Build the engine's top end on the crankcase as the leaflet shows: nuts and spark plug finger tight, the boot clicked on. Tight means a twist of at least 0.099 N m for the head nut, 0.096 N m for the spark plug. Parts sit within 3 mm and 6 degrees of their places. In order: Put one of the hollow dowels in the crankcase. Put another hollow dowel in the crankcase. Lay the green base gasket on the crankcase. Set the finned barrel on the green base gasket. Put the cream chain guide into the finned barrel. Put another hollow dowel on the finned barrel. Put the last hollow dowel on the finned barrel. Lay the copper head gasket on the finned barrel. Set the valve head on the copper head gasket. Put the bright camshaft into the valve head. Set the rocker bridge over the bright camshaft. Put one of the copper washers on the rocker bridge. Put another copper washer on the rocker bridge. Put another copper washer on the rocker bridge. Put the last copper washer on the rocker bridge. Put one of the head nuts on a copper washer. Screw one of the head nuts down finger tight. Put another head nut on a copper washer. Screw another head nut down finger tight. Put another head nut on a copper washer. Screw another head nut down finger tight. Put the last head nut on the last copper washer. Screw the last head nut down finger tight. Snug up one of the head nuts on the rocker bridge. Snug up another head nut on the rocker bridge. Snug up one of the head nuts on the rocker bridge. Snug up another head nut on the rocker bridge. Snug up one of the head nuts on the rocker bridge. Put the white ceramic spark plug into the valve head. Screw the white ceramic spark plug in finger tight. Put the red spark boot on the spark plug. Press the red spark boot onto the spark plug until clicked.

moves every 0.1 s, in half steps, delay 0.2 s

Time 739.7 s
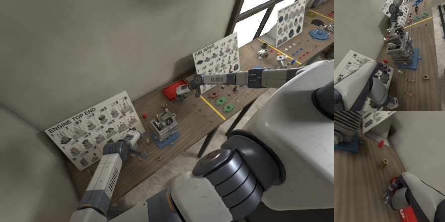C558 R517734419496600500400496505002t515534624i516557625m506545563r490542556l479541551e603645384 L456697321500600500478500403082t515502624i524405625m506405625r490460566l478461559e448612225

R500480497
R501482499
R499484499
R499488501
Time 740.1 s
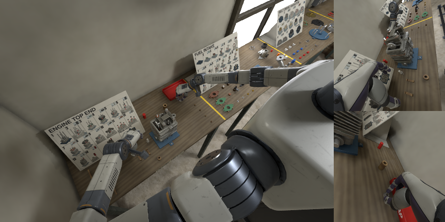C558 R517731418496600500400496505002t515534624i516557625m506545563r490542556l479541551e606644386 L456697321500600500478500403082t515502624i524405625m506405625r490460566l478461559e448612225

hold
hold
hold
R501488499
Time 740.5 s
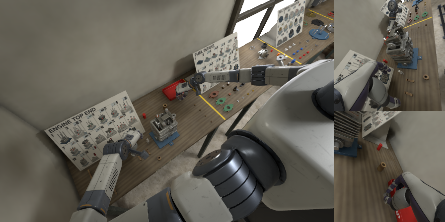C558 R517729418496600500400496505002t515534624i516557625m506545563r490542556l479541551e607643387 L456697321500600500478500403082t515502624i524405625m506405625r490460566l478461559e448612225

R502474496
R503456494
R505446487
R502432482500502500500
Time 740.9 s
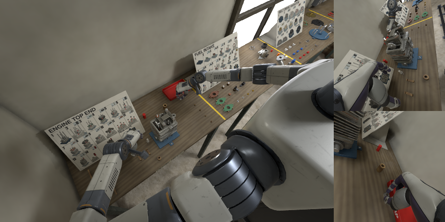C558 R517727418496600500400496505002t515534624i516557625m506545563r490542556l479541551e609642388 L456697321500600500478500403082t515502624i524405625m506405625r490460566l478461559e448612225

R495424472
R487418463500504497500
R478416454499506496500
R473416451499510496500
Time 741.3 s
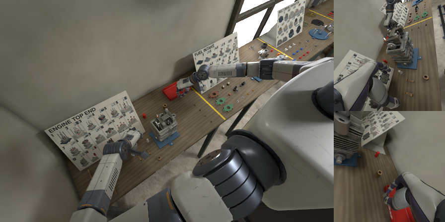C558 R517713414496600500400496506002t515534624i516557625m506545563r490542556l479541551e616638392 L456697321500600500478500403082t515502624i524405625m506405625r490460566l478461559e448612225

R470416448499510496500
R467416446500510497500e488484511
R465416440499508499500t502509497r499501499l500501500
R462426437499506499500
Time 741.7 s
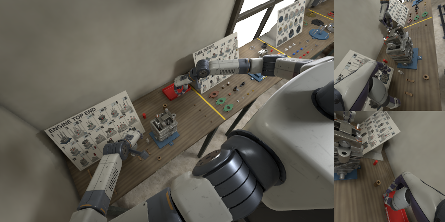C558 R512697405498600501401498512002t515534624i516557625m506545563r490542556l479541551e618634394 L456697321500600500478500403082t515502624i524405625m506405625r490460566l478461559e448612225

R458432435497506497500
R456438431500504497500
R456442425
R455446424
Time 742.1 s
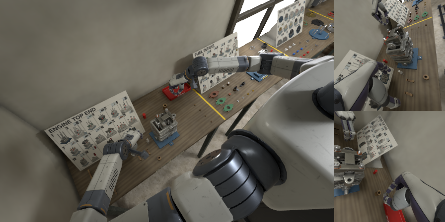C558 R505683393499600500401499516002t515534624i516558625m506545563r490543556l478542551e613633395 L456697321499600500478500403082t515502624i524405625m506405625r490460566l478461559e448612225

R452452424
R448464420499500499500
R442478417
R441494418e424508473
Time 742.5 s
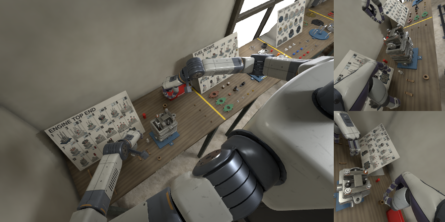C558 R496673378500600500401500517002t515534624i516558625m506545563r490543556l478542551e603633394 L456697321499600500478500403082t515502624i524405625m506405625r490460566l478461559e448612225

R444504424e429510469
R449514435e440512469
R460522452e455514471
R474528473
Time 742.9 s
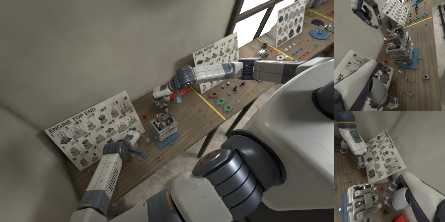C558 R487671365500600500401500517002t515534624i516558625m506545563r490543556l478542551e588635389 L456697321499600500478500403082t515502624i524405625m506405625r490460566l478461559e448612225

R486530486
R496524496
R499516496
hold
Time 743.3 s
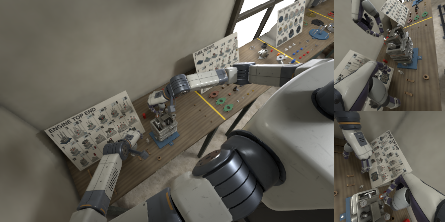C558 R481677358501600500401501517002t515534624i516558625m506545563r490543556l478542551e582637384 L456697321500600500478500403082t515502624i524405625m506405625r490460566l478461559e448612225

hold
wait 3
R500502500
R500504500
R500508500
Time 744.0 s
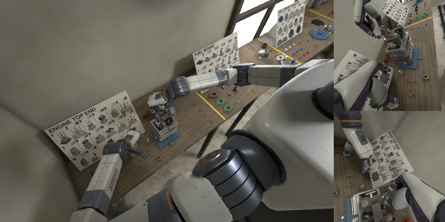C558 R481678357500600500401500517002t515534624i516557625m506545563r490543556l478542551e582638383 L456697321500600500478500403082t515502624i524405625m506405625r490460566l478461559e448612225

R499508501
R499508501
R499506499
R500506497
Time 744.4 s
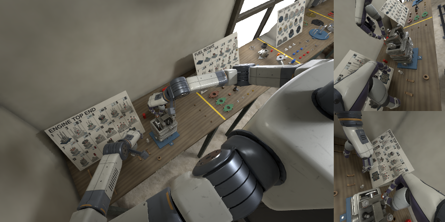C558 R481679357500600500401500517002t515534624i516557625m506545563r490543556l478542551e582639383 L456697321500600500478500403082t515502624i524405625m506405625r490460566l478461559e448612225

Rt500509498
R500506500
R501506501
R501506501
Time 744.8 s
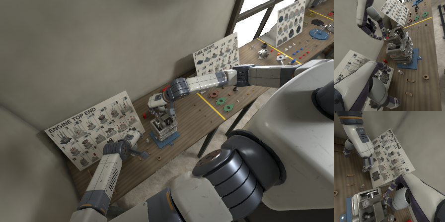C558 R481680357500600500401500517002t515534624i516557625m506545563r490543556l478542551e582639383 L456697321500600500478500403082t515502624i524405625m506405625r490460566l478461559e448612225

R501504501
hold
R500502500
hold
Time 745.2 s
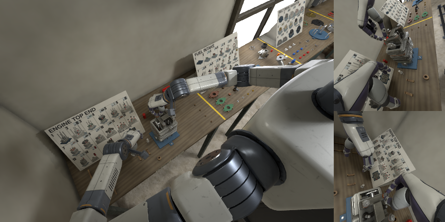C558 R481681357500600500401500517002t515534624i516557625m506545563r490543556l478542551e583639383 L456697321500600500478500403082t515502624i524405625m506405625r490460566l478461559e448612225

hold
hold
R500500500500504500500
R500500500500518500500
R500500500500538500500
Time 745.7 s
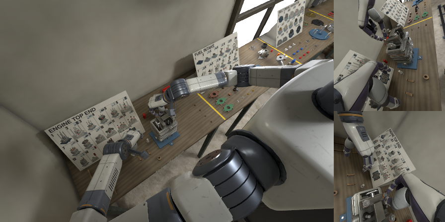C558 R481681357500600500401500517002t515534624i516557625m506545563r490543556l478542551e583640383 L456697321500600500478500403082t515502624i524405625m506405625r490460566l478461559e448612225

R499502499500564500500
R500502500500584500500e464530445
R499502499500596500500e452526435
R499502499501598499500t503509497e437502449
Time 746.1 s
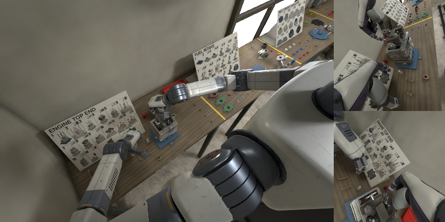C558 R481682357500600500408500538002t514534624i516557625m506545563r490543556l478542551e581643378 L456697321500600500478500403082t515502624i524405625m506405625r490460566l478461559e448612225

R497504500501598499500e424474467
R499502501501596499500e418452481
R499502501501580499500e428450486
R500502500501562499500e445458489
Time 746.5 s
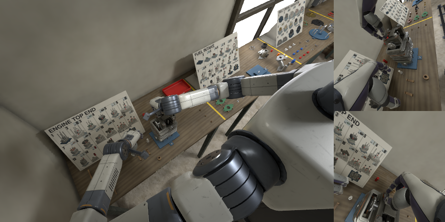C558 R481682357500600499455500589002t513534624i516557625m506545563r490543556l478542551e570644369 L456697321499600500478500403082t515502624i524405625m506405625r490460566l478461559e448612225

R500502500501536499500e466474494
hold
Rt504510498
hold
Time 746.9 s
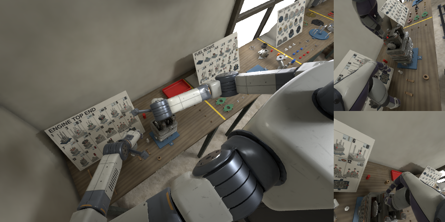C558 R481682357500600500489500599002t514534624i516557625m506545563r490543556l478542551e560636367 L456697321500600500478500403082t515502624i524405625m506405625r490460566l478461559e448612225

hold
R497502500t502505499i501496499
Rt499500500i500499500
Rt500498500i500502500
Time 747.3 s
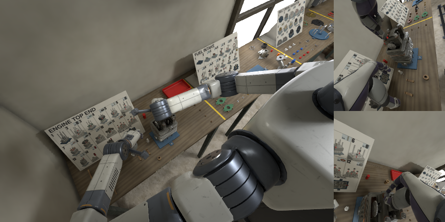C558 R481682357500600500489500599002t514534625i516557625m506545563r490543556l478542551e559636367 L456697321499600500478500403082t515502624i524405625m506405625r490460566l478461559e448612225

Rt500496500i500504500
Rt500493499i499508499m500500502r500499502l500499501
Rt501494500m500500504r501497503l501498505
Rt501498500i499505500m500499504r500498506l500499503
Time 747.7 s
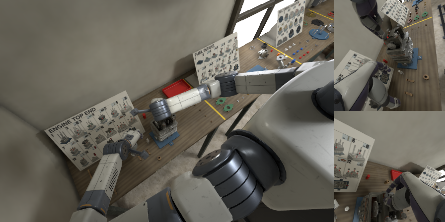C558 R481682358500600500489500599007t514531625i516560625m506545563r490543556l478542551e559636367 L456697321500600500478500403082t515502624i524405625m506405625r490460566l478461559e448612225

Rm500499507r500499504l501498505
R500500500500488500500m500500504l500499504e504492516
R500498500500470500500m500501504r500500502e512478538
R500498503500444500500m500500502r500500502l500500502e528472561
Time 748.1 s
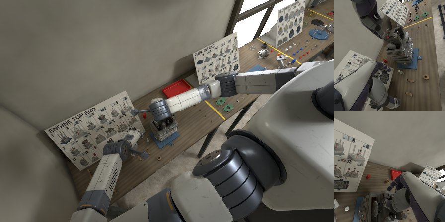C558 R481682357500600500489500599013t515527624i515567625m506544569r490540562l479540556e559636367 L456697321500600500478500403082t515502624i524405625m506405625r490460566l478461559e448612225

R501498501500418500500m500500502r500500502e549478569
R503500500499398499500m500500502r500500502l501500501e565482574
R501498499500392500500r500500502e569476572
R501498499499390501500m500500502r500500502e564464569
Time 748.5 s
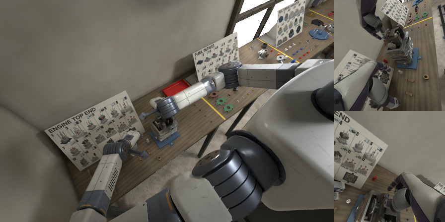C558 R481682358500600501451500587013t515527624i515567625m507544572r490540564l478539559e564632376 L456697321500600500478500403082t515502624i524405625m506405625r490460566l478461559e448612225

R501500499499390501500e555454566
R500500500497390500500
R500500500497392500500
R499498501499400501500
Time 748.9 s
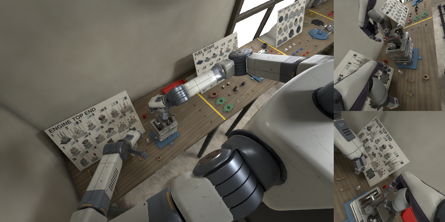C558 R481682357501600501409500541013t515527624i515567625m507544574r490540566l479539559e575626389 L456697321499600500478500403082t515502624i524405625m506405625r490460566l478461559e448612225

R500500503499412501500
R500498503499420501500
R497498503499424501500
R497498500499424501500
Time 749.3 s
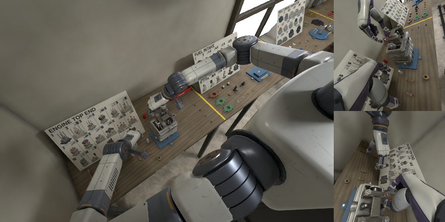C558 R481682357501600501404501471013t515527624i515567625m507544574r490540566l479539559e578615396 L456697321499600500478500403082t515502624i524405625m506405625r490460566l478461559e448612225

R497498500499422501500
R499498501499412499500
R499500499499402499500
R499500499500392500500
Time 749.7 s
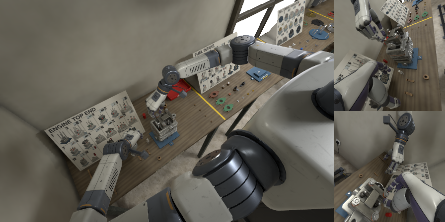C558 R481682358500600501430500428013t515527624i515567625m507544574r490540566l479539559e574614395 L456697321499600500478500403082t515502624i524405625m506405625r490460566l478461559e448612225

R499502496500390500500e404490426
R500502497500404500500e407482423
R499500499500424500500e421480429
R500502500500452500500
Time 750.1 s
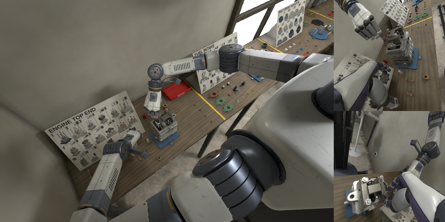C558 R481682357500600500491500400013t515527624i515567625m507544574r490540566l479539559e560616384 L456697321499600500478500403082t515502624i524405625m506405625r490460566l478461559e448612225

hold
R501500501501494499500
hold
hold
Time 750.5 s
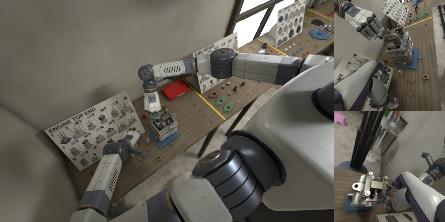C558 R481682357500600499519499402013t515527624i515567625m507544574r490540566l479539559e550614374 L456697321500600500478500403082t515502624i524405625m506405625r490460566l478461559e448612225

Rt500505500i500495500
hold
Rt500505500i500495500
Rt500505500i500495500
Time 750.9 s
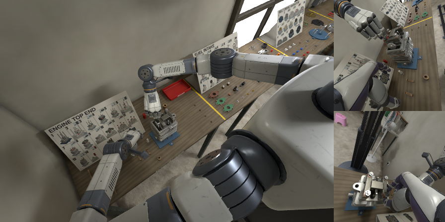C558 R481682357500600500519500402010t515530624i515564626m507544574r490540566l479539559e549613374 L456697321500600500478500403082t515502624i524405625m506405625r490460566l478461559e448612225

Rt500505500i501495500
Rt500505500i501494500
Rt501503499i501496499
Rt501509496i501490496m500500498r500500498l500500498
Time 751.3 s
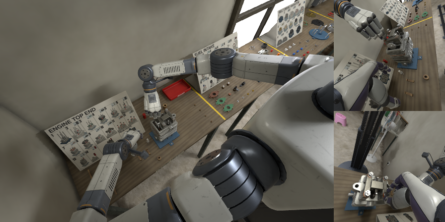C558 R481682357500600500519500402003t515534625i516560626m507544574r490540566l479539559e549613374 L456697321500600500478500403082t515502624i524405625m506405625r490460566l478461559e448612225

Rt502515494i503485494m500500497r500500497
Rt502516494i503485494m500500497l501500497
R500500500500506500500m500500497r500500497
R501498501500524500500m500500497r500500497l501500498
R501498501500548500500m500500497l500500498
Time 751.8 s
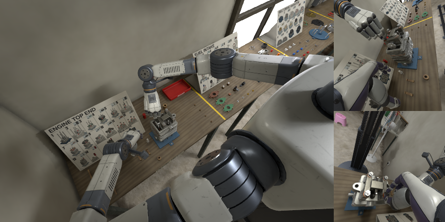C558 R481682357500600500519500402001t515536624i517558625m507544572r490540564l479539558e549613374 L456697321500600500478500403082t515502624i524405625m506405625r490460566l478461559e448612225

R500500503500576500500m500500497r500500497l500500498
R500500503501596501500e590510577
R501500501501608501500i501485494m500500497r500501497l500501498e595500576
R501498501499606501500e585488566
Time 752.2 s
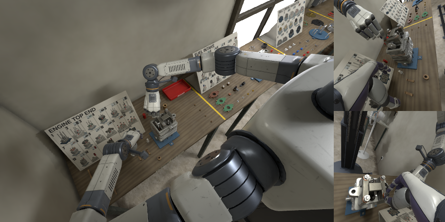C558 R481682357500600500492500400000t515536624i517558625m507544568r490540560l479539555e557616381 L456697321500600500478500403082t515502624i524405625m506405625r490460566l478461559e448612225

R500498500497596503500m500500497r500501498l500501498
R500498500499586501500
R500500500499582501500e535494522
R499500499499578501500m500501499r500501499l500501499e535536502
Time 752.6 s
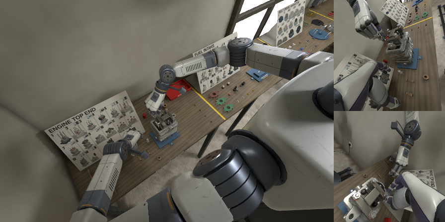C558 R481682357501600500432501427000t515536624i516558625m507544565r490541558l479541552e572614393 L456697321500600500478500403082t515502624i524405625m506405625r490460566l478461559e448612225

R500500500500580500500e537574484
R500500500500588500500e526580472
R500500500501598501500t504515495r499502499
R497500500501604501500
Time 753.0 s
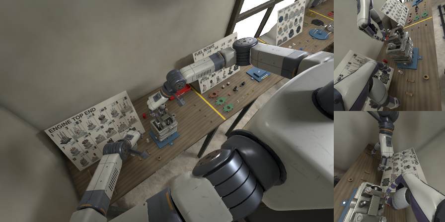C558 R481682357500600500405500470001t514536624i516558625m507545563r490542556l478542551e579619395 L456697321500600500478500403082t515502624i524405625m506405625r490460566l478461559e448612225

R497502500501608499500
R496502498501612499500e449540441
R499502499501610499500e436528436
R497502497501610499500e428512436
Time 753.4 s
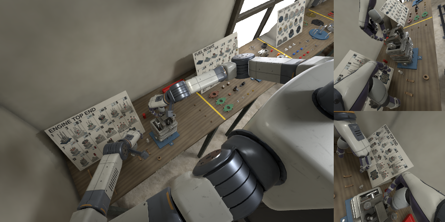C558 R481682357500600499406500535001t515535624i516557625m507545563r490543556l478542551e579632387 L456697321499600500478500403082t515502624i524405625m506405625r490460566l478461559e448612225

R497502497501610499500e418494437
R497502497501598499500e421478449
R497500497501578499500e436478456
R499502499500550497500e458486468
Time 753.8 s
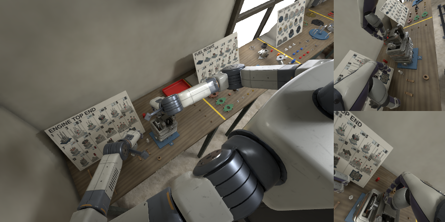C558 R481682357499600499445500584001t515535624i516557625m507545563r490543556l478542551e567635376 L456697321499600500478500403082t515502624i524405625m506405625r490460566l478461559e448612225

R499502499500524497500
hold
hold
R499502499500500497500t503511497i501490497
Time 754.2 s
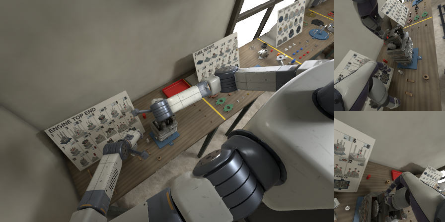C558 R481682357499600500489500599001t514535624i516558625m507545563r490543556l478542551e558632370 L456697321499600500478500403082t515502624i524405625m506405625r490460566l478461559e448612225

Rt501503499i501497499
Rt500499500i500501500
Rt500497500i500503500
Rt500495500i499505500m500500501
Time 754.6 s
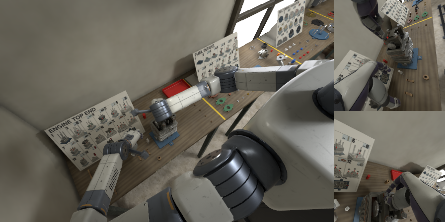C558 R481682357499600500489500599002t514535624i516558625m507545563r490543556l478542551e558632370 L456697321499600500478500403082t515502624i524405625m506405625r490460566l478461559e448612225

Rt501493500i499507500m500501503r500499502l500499501
Rt501495500i499505500m500499506r500498506l501498505
Rm500497506r500498504l500498504
R500498500500496500500m499498506r500498506l500500504
